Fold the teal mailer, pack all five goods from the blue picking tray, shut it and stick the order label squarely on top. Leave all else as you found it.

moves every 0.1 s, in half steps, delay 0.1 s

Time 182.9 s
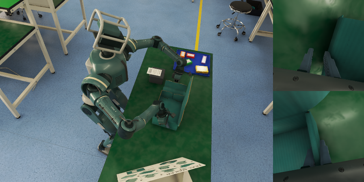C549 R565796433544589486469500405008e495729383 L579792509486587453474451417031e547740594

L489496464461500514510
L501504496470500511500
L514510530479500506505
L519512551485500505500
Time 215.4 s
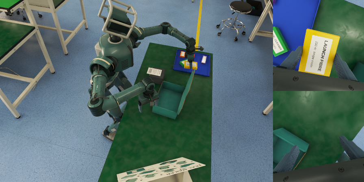C549 R529752437509599496411507456099e455712407 L614773557526596494484498401075e566726625

L410496399500508503500
L416498399499508502500
L422500401499508502500
L420502400500506500500
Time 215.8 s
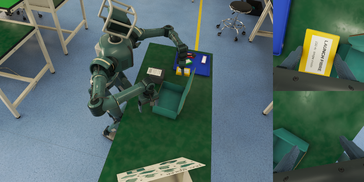C549 R529752437509599496411507456099e455712407 L595772535526596492479498402075e571727614

L416506399500506500500e519500411
L417506397499508502500e512500403
L424504395499508502500e506502395
L434510396500508500500e499504394
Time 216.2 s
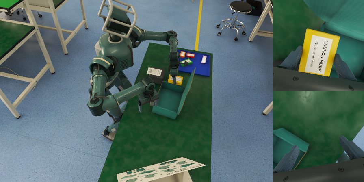C549 R529752437509599496411507456099e455711407 L578773513525596491474498403075e575727594

L443514391498508499500e490504392
L456518386498506499500e480506391
L464524385500506500500e470508390
L473524403499506502500e469506410
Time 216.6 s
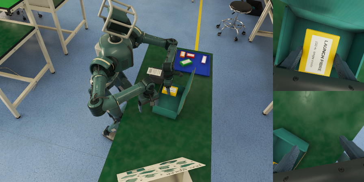C549 R529752437509599496411507456099e455712407 L566777489525596490469498405075e573728569

L482522426497506500500
L491512461
L499504489
L503500500500500500500
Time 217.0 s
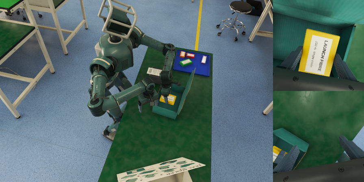C549 R529752437509599496411507456099e455712407 L563781475524596489466497406075e568730554

hold
hold
L499524502
L496550502
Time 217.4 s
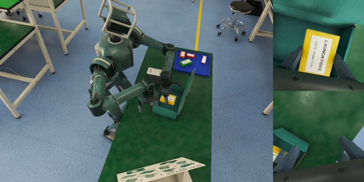C549 R529752437509599496411507456099e455712407 L563781475524596489466497406075e568730554

L495570503
L496574505
L498564506
L500548503
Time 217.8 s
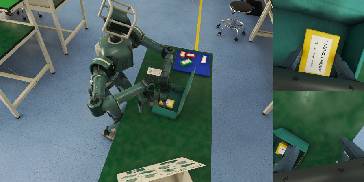C549 R529752437509599496411507456099e455712407 L562796476524596489466498406075e567737555

L500538503
L499528502500500500514
L500516500500500500509
Le500496497
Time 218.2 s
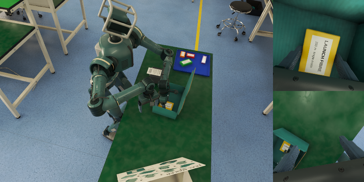C549 R529752437509599496411507456099e455712407 L562804476524596489467498406083e566742555

hold
L500498500
L500496500
L500490500
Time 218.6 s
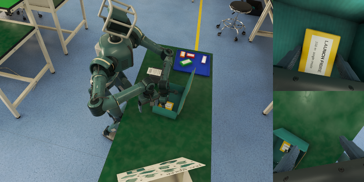C549 R529752437509599496411507456099e455712407 L562804476524596489466498406084e566741555

L500470500
L500446500
L498432499
L500428503
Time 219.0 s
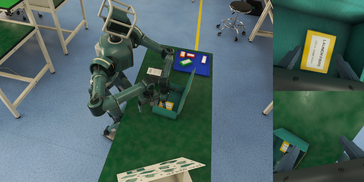C549 R529752437509599496411507456099e455712407 L562796476524596489466498406084e567739555

L512428526e517462523
L527432555502498501500e526464549
L539458586502498504500e532480580
L548488610502498507490e531496608
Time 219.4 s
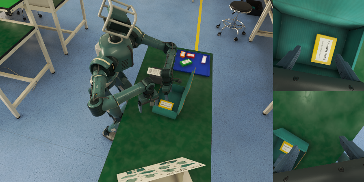C549 R529752437509599496411507456099e455712407 L565780485524597489467498406084e570731560

L552502618502498507500e523502617
L553506619503498505500e513502620
L552508621503498505500
L552508621503498505500
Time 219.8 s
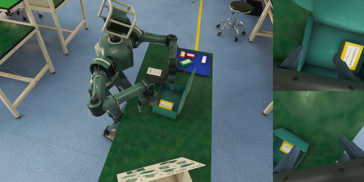C549 R529752437509599496411507456099e455712407 L577780511520598491468497405074e575730586

L553508619503498505500
L553508617503498505500
L550506614503498505500e470492596
L550504614503496505500e467486588
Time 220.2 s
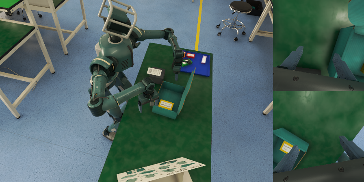C549 R529752437509599496411507456099e455712407 L588782537516598492470498405074e572731611

L553504614503496505500
L556504616502498504500
L554500615502498504500
L554498618503498505500
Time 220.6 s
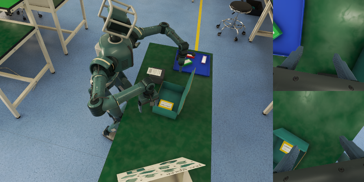C549 R529752437509599496411507456099e455712407 L599782562512599494472498404074e563729629

L552500618503498505500
L550502620502498504500
L550506614502496504500
L550508611503496505500e486490517
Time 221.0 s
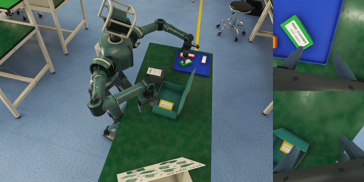C549 R529752437509599496411507456099e455712407 L610782588508600495474497404074e556727640

L550506611503498505500
L554504615502498504500
L555504614502498504500
L553508604502498504500
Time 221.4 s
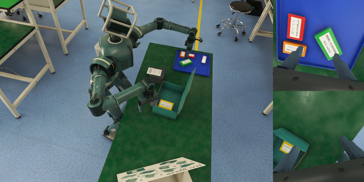C549 R529752437509599496411507456099e455712407 L622783614504600496476497403074e554726642

L538522575503498503500
L523534544
L511526518
hold
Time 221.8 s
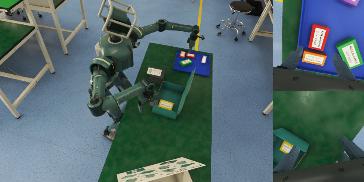C549 R529752437509599496411507456099e455712407 L629788628501600497477498403074e558728637

hold
hold
L500502500
hold
